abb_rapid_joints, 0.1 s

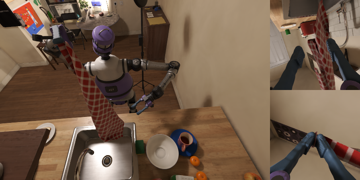R joints 157 5 -114 55 -99 29 152, 554 11 812, 89 36 28, 26 10 -96, 1. L joints 65 82 -65 122 133 -29 -48, 473 226 220, 48 -82 -30, 86 50 0, 50. Torso joints 263. Camera 925 241 1004, -63 -1 -78, 6 100 -6
T_ROB_R: MoveAbsJ [156.9,5.4,-114.0,54.7,-99.1,29.0,151.8], vmax, fine, tool0;
T_ROB_R: g_MoveTo 1.1;
T_ROB_L: MoveAbsJ [65.5,82.0,-65.0,121.8,132.5,-28.8,-47.6], vmax, fine, tool0;
T_ROB_L: g_MoveTo 49.9;
Set_torso [263.3];

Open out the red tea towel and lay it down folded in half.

T_ROB_R: MoveAbsJ [156.9,5.4,-114.0,54.8,-99.3,29.0,152.1], vmax, fine, tool0;
T_ROB_R: g_MoveTo 0.0;
